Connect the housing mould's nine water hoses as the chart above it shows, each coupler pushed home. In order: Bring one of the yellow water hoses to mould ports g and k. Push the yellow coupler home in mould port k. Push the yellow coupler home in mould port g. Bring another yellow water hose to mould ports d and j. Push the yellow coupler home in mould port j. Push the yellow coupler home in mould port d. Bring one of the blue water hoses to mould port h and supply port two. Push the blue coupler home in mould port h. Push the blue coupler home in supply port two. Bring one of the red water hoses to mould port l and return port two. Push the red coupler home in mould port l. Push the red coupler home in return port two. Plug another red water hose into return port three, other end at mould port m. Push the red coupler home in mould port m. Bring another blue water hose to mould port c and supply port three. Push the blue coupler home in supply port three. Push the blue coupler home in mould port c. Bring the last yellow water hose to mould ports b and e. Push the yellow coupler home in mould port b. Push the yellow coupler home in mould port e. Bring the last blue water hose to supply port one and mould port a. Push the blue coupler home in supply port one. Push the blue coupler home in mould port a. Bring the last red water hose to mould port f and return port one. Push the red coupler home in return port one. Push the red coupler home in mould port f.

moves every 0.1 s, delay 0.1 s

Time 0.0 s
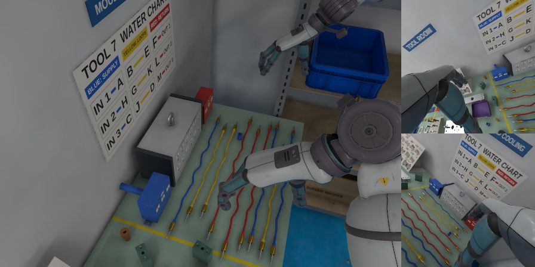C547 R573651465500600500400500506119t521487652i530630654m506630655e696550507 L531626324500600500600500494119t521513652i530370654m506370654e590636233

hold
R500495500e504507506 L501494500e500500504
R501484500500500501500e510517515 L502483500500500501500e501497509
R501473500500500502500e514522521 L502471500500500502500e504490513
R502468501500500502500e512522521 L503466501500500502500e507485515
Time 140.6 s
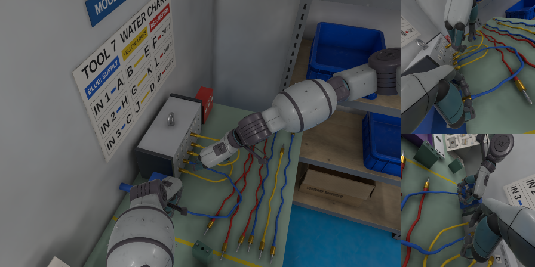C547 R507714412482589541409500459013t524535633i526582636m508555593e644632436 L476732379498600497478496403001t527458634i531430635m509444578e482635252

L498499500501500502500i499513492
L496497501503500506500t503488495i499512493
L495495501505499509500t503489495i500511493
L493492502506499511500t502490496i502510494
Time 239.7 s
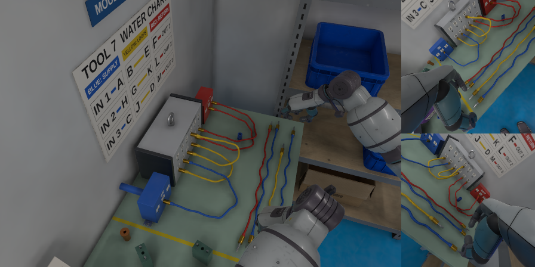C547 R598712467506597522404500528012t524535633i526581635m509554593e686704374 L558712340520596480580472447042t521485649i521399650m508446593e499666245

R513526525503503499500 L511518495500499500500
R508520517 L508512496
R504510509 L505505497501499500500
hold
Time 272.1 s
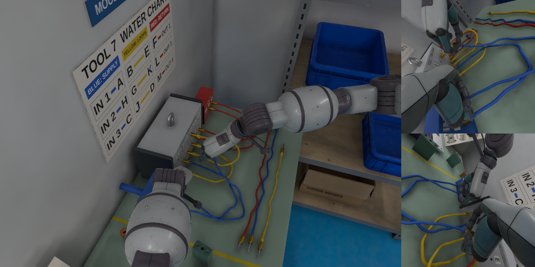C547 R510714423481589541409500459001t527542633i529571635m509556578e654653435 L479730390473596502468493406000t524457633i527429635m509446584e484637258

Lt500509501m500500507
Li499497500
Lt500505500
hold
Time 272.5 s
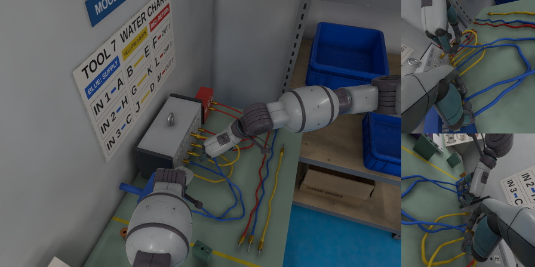C547 R510714423481589541409500459001t527542633i529571635m509556578e654653435 L479729390473596502468493406012t524465633i526418635m509446592e484637258

Lt500503501
L500498499t500501500
L503491497502498500500
L507481496503496501500
R499498500500499499500 L512469495505493502500t500499501
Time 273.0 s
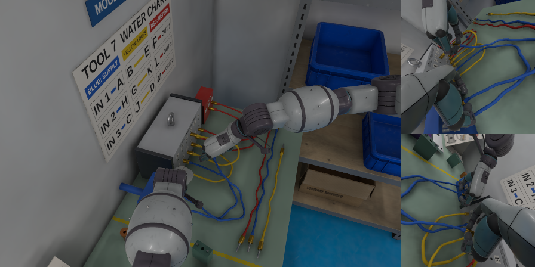C547 R510714423481589541409500459001t527542633i529571635m509556578e654653435 L480728389473596502468493405015t524467633i526418635m509446593e483637257

R499497501500497498500 L517462496506490503500t500498501
R498496503499492496500 L518466498504487503500
R496496505497488494500 L517475501502485503500
R494495508496486492500 L513483503500484503500e503508505
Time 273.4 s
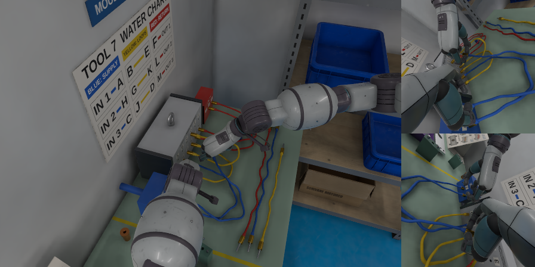C547 R510713423482590540411502454001t527542633i529571635m509556578e652651436 L485715388469595505481499402013t524466634i526418635m509446593e483636250

R493495509496485492500 L511487503500483503500e503508509
R494494509496484492500 L511487504500483503500
R495494508496484492500 L513488503500484503500
R495494507496485491500e475487502 L513487503499484503500
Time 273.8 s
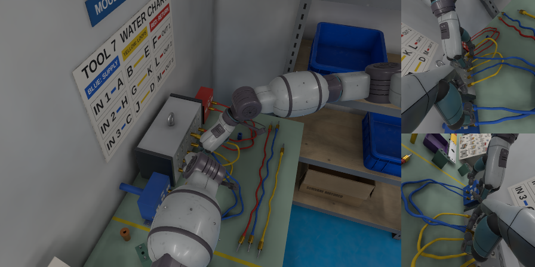C547 R508711426484593533423509437001t527542633i529571635m509556578e646644439 L490709389466594498505499400013t524465634i526418635m509446593e484640253

R494495508496485491500e473489500 L513487502499484503500
R494494509496485491500 L513488502499484503500
R494495508496484491500 L512489501499485503500
R493498508497486490500 L512491501499485503500
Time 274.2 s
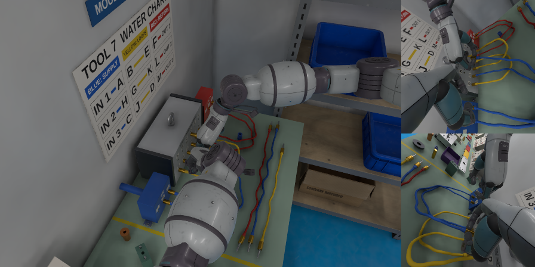C547 R506709429489596524442513420001t527542633i529571635m509556578e633639439 L496703389464593489529500404013t524465634i526418635m509446593e487644261

R490502508497488489500 L511494501499486503500
R487510507498491489500 L509500501499490502500
R485515506499495489500 L506505501499494501500
R487517504500498489500 L502508500499497501500
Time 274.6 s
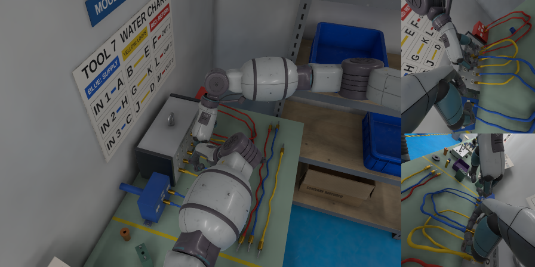C547 R503710431497598519457516411001t527542633i529571635m509556578e621638436 L499701389464592483544501410013t524465634i526418635m509446593e489646267

R490514503500500491500 L501509499e502501504
R495508502
L501501500500500500500
hold
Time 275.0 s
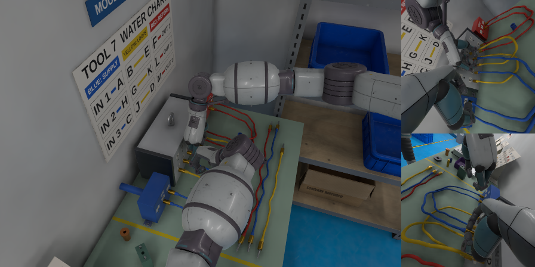C547 R499716433508598518460520410001t527542633i529571635m509556578e609638430 L499704389464591481547500412013t524465634i526418635m509446593e490647268

R501500500501500500500
hold
R499500500
Rt500513494i501486492 L499500500
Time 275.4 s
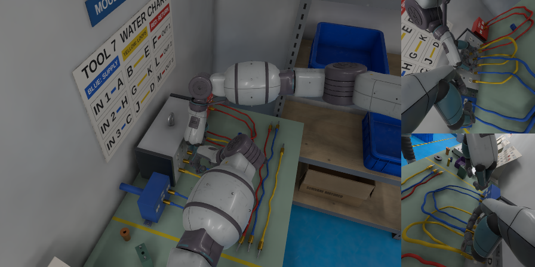C547 R499716433508598519460521411001t527542633i529571635m509556578e609638430 L500704389464591481547500412013t524465634i526418635m509446593e490647268

R499501500 L499500500
hold
R499501500
hold
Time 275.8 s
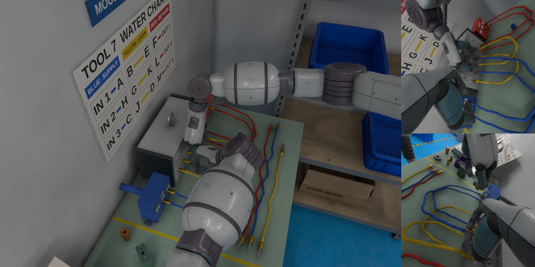C547 R499716433508598519460521411001t526542633i528571636m509556578e608638430 L500704389464591481547500412013t524465634i526418635m509446593e490647268

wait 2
R499501500
R497502499
R496501499
R496500500
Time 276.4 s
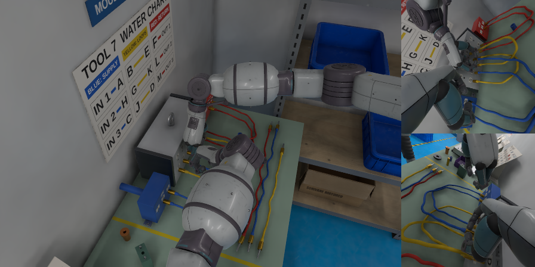C547 R498717433508598519460521411001t526542633i528571636m509556578e608639429 L500704389464591481547500412013t524465634i526418635m509446593e490647268

R496498502
R496499503
R496499502
R496500501
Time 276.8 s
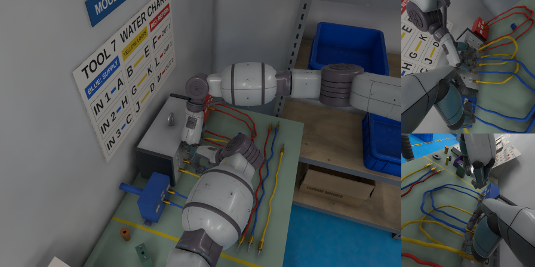C547 R497716433508598519460521411001t526542633i528571636m509556578e606638429 L500704389464591481547500412013t524465634i526418635m509446593e490647268

hold
R499499501
hold
hold
